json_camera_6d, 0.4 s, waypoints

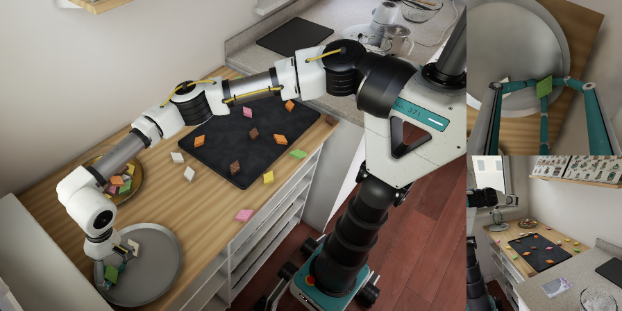R -338 328 903, -12 72 68, -84 29 -45, 36, tips 0 -24 199, 22 12 199, -21 12 199. Base. Camera 915, 0 -67 -74
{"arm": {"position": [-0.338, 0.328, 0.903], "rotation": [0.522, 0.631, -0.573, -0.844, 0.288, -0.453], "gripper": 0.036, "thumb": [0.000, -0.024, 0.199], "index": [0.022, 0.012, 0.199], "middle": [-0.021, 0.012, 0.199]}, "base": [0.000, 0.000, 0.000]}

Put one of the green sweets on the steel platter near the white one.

{"arm": {"position": [-0.338, 0.328, 0.903], "rotation": [0.523, 0.632, -0.573, -0.844, 0.288, -0.453], "gripper": 0.040, "thumb": [0.000, -0.026, 0.200], "index": [0.023, 0.014, 0.200], "middle": [-0.023, 0.014, 0.199]}, "base": [0.000, 0.000, 0.001]}
